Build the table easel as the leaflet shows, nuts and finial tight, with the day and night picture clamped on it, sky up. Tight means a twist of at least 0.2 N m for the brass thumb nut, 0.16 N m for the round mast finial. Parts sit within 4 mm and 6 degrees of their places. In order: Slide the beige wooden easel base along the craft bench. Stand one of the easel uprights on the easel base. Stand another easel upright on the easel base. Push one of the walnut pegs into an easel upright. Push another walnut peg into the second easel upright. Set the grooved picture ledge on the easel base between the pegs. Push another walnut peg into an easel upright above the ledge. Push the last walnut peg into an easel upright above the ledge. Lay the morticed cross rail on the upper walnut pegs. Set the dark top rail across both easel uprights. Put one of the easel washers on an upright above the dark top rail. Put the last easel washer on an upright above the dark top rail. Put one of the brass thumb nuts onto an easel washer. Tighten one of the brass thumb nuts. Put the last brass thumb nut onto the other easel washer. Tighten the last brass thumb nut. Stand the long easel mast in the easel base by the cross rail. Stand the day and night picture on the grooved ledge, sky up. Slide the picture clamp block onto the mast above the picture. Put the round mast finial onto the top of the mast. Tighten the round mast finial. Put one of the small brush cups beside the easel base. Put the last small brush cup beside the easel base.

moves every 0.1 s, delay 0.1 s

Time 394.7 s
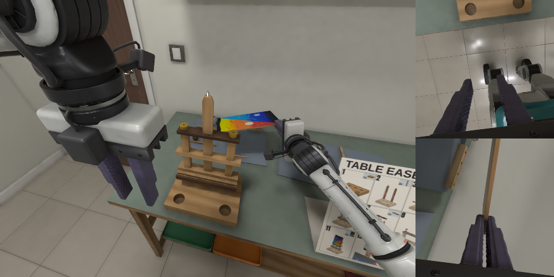C540 R568598389505523597479405523006e591597255 L470574292500600500597500476040e396518299 E515540

R500445497513484482500
R500446492512484482500
R500448486511484481500
R500450481510483481500
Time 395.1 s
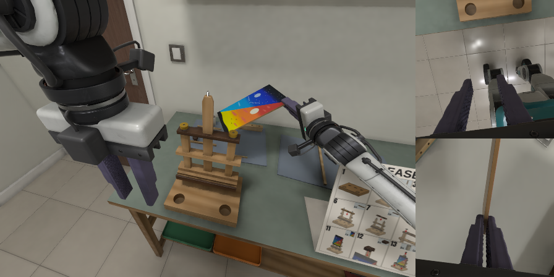C540 R568574387485506599450414498006e607585253 L470573292500600500597500476040e396519299 E515540

R500453476509483481500
R500456472508484482500
R500462472507486483500
R501467473506488485500
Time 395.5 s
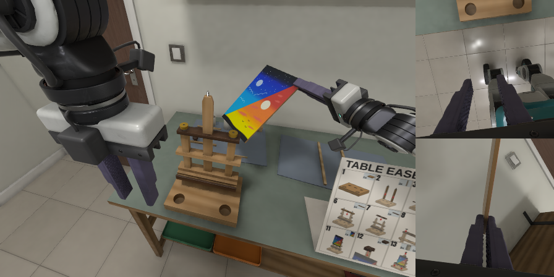C540 R568554376461502592431433472006e623560246 L470574292500600500597500476040e396519299 E515540

R501468473506488485500
R501467472506487485500e505445478
R501467471505487484500e501456480
R498468467505485482500e499462479
